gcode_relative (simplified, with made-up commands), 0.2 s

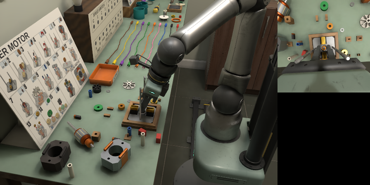R 338 198 52, 36 0 -93, 0 -100 0, 22. Camera 210 873 597, 17 -80 -58, -98 -20 0

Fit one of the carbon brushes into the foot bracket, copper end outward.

G91 G1 X0.2 Y0.2 Z33.7
